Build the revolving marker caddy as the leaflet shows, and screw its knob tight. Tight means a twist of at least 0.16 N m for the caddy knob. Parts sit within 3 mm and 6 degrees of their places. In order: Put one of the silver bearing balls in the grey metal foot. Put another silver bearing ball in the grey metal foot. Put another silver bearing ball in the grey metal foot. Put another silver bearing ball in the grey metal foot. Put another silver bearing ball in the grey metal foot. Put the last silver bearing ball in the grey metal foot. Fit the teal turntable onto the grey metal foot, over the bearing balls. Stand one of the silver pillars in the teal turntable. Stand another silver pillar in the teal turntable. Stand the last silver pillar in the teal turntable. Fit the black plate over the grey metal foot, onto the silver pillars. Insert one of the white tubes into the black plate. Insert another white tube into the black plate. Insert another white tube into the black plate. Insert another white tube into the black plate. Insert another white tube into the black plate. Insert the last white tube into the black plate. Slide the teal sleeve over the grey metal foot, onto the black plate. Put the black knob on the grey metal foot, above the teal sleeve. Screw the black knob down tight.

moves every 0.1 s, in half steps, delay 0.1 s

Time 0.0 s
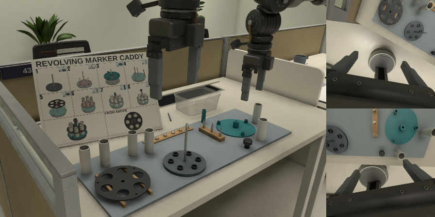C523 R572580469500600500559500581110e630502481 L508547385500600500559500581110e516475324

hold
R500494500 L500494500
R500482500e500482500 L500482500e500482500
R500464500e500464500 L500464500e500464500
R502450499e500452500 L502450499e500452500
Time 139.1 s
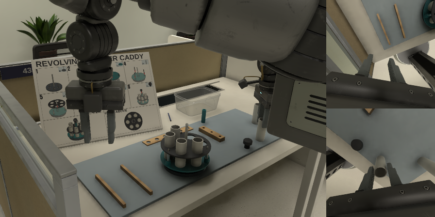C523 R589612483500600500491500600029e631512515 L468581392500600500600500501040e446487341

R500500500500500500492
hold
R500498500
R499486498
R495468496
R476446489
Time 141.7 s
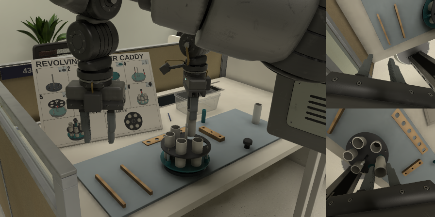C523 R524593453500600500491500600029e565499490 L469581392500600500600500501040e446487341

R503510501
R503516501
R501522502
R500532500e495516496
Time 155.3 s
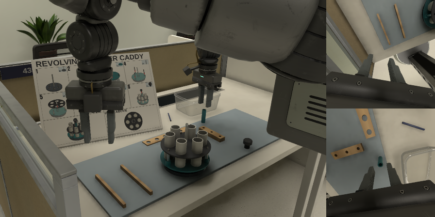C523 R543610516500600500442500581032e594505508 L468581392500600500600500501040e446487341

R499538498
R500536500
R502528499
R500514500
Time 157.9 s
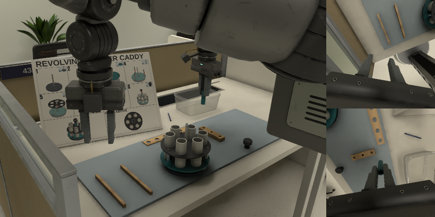C523 R539592504499600501442499581015e593495507 L468581392500600500600500501040e446487341

R469454406e460470476
R468476397e451486473
R467492395e444496470
R467500395e439500466
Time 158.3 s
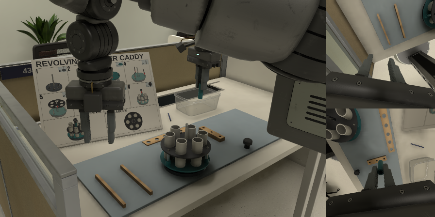C523 R533582486500600501442499581015e586487502 L468581392500600500600500501040e446487341

R467500392e435502459
R467500392e434504455 L500500500
R467500392e434504450
R467500395e432506444
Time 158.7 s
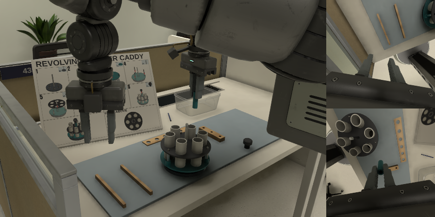C523 R526582461500600500442500581015e570488491 L468581392500600500600500501040e446487341

R470500403e439502444
R477500424
R484498451
R493498476
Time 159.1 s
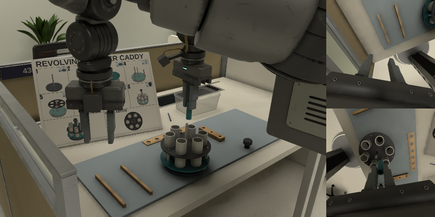C523 R521582445500600501442500581015e561488483 L468581392500600500600500501040e446487341

hold
hold
hold
R500502500
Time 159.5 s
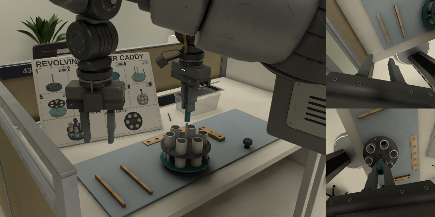C523 R520582442500600500442500581015e559488481 L468581392500600500600500501040e446487341

R500504500
R500508500
R500510500
R500512500
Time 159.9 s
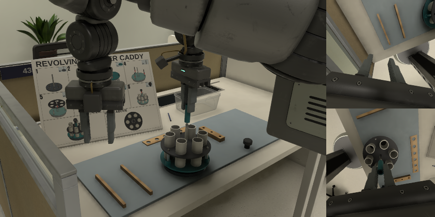C523 R520583442500600500442500581015e559490481 L468581392500600500600500501040e446487341

R500512500
R500512500
R500512500
R500512500
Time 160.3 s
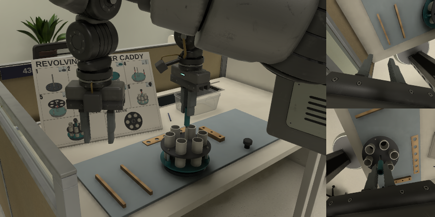C523 R520586442500600500442500581015e558492481 L468581392500600500600500501040e446487341

R500510500
R500508500
R502506499
hold
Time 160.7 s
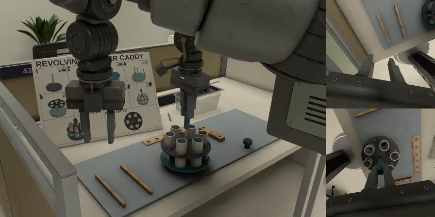C523 R520587442500600500442500581015e558493481 L468581392500600500600500501040e446487341

R500500500
hold
R500500500
R500510500
R500524500
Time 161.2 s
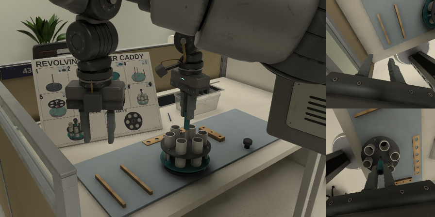C523 R520588442500600500442500581015e558493481 L468581392500600500600500501040e446487341

R500540500
R500548500
R502542499
R502532499
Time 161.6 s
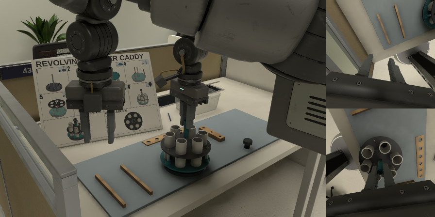C523 R520596442500600500442500581015e557499481 L468581392500600500600500501040e446487341

R500522500
R500516500
R500508500
R500502500500500500514
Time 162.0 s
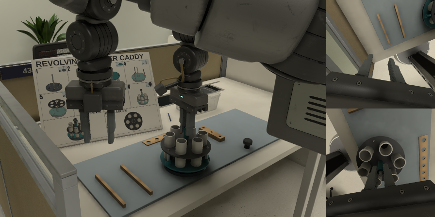C523 R520601442500600500442500581015e556503481 L468581392500600500600500501040e446487341

R500500500500500500510
hold
hold
hold
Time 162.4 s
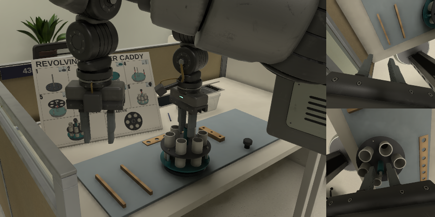C523 R520601442500600500442500581025e556503481 L468581392500600500600500501040e446487341

hold
R500496500
R500484500
R503468501
R506448501500498500500e509458506
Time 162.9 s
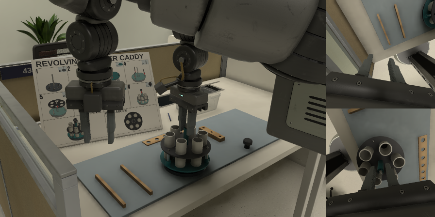C523 R519599442500600500442500581025e556502481 L468581392500600500600500501040e446487341

R513436506500496500504e515444509
R536432519500486500500
R564440532500476500507
R585458542500470500500
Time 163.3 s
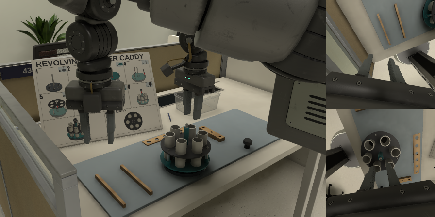C523 R525586444500600500436500577032e560492484 L468581392500600500600500501040e446487341

R594478548500466500506
R598492548499464498500
R596500547499464498505e580490553
R596508547499466498500
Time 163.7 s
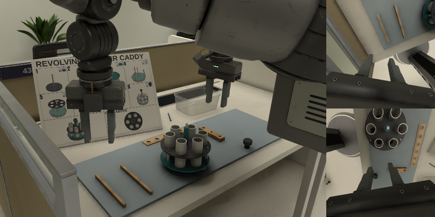C523 R543582454499600500420500560043e575487495 L468581392500600500600500501040e446487341

R595518546500466500503
R587540541502468499500
R575560537501474497500
R558580529499480498500
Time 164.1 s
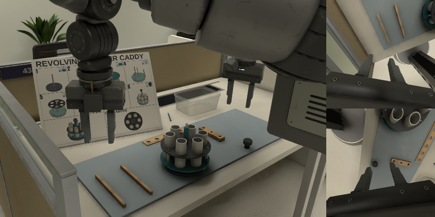C523 R563589463500600500407500538046e595493507 L469581392500600500600500501040e446487341

R544592524500484500500
R538596518500486500500e530580516
R534590516500488500500e528568510
R527568511500490500500e522552505
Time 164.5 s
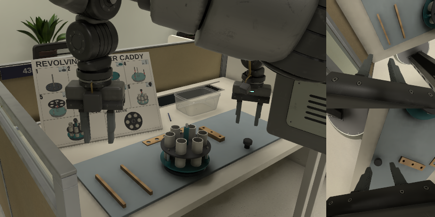C523 R571606467500600499404500529046e601505511 L468581392500600500600500501040e446487341

R517546508501494502500e519538504
R508520504e514520503
hold
hold
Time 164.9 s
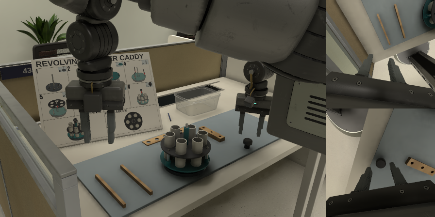C523 R574614469500600500403500525046e605514512 L468581392500600500600500501040e446487341

hold
R500510500
R499522498
R499532498
R500534500
